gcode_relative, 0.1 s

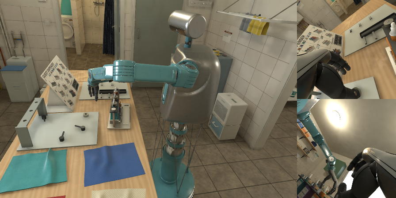R 332 -189 204, 40 84 -37, 16 33 93, 22, tips 17 21 106, 17 73 108, 6 44 74. L 568 116 153, -1 0 -100, -68 74 0, 49, tips 15 -15 125, 24 -79 125, 7 -79 125. Base. Camera 143 1079 740, 7 -87 -49, -99 -13 8

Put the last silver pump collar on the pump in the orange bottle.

T1 G91 G1 X0.0 Y0.0 Z0.0 A0.0 B0.0 C0.0 S22.3
T2 G91 G1 X5.6 Y1.6 Z-6.4 A0.2 B-0.1 C3.0 S50.0
